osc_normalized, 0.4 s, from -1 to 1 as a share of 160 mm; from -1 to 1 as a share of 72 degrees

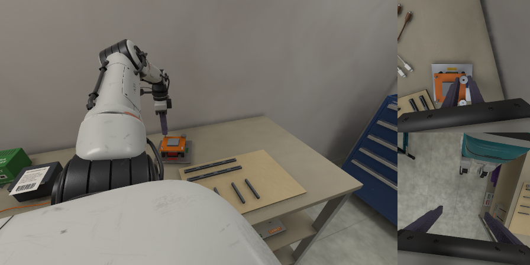R 371 -104 1205, 0 0 -100, 0 100 0, 128. L 184 801 950, 0 0 -100, 20 98 0, 25. Base. Head 70 33. Camera 101 84 1393, 29 79 -54, 94 -34 0

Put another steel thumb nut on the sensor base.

[0.000, 0.000, 0.000, 0.000, 0.000, 0.000, -1.00, 0.000, -0.005, -0.021, 0.000, 0.000, 0.000, 1.00, 0.000, 0.000, 0.000, 0.000, 0.000]
